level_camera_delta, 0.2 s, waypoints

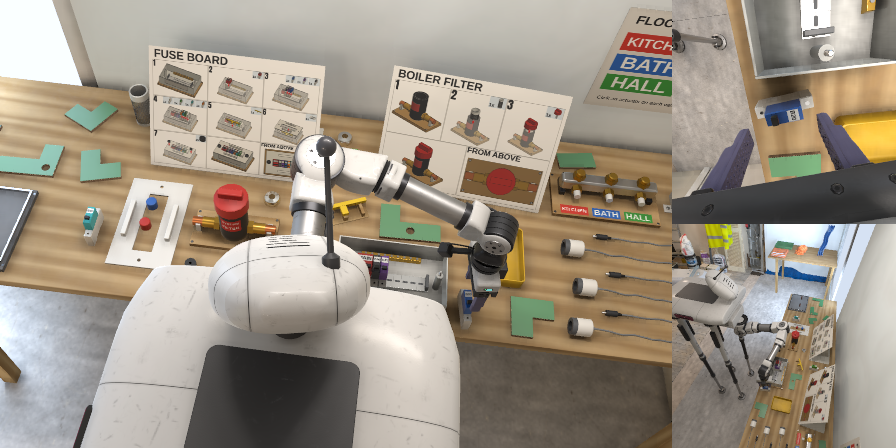R 357 1278 702, 1 100 0, -1 0 100, 68. Base. Camera 2237, 4 83 56, 100 -5 0

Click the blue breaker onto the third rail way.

R501527500501499501500 B500500500
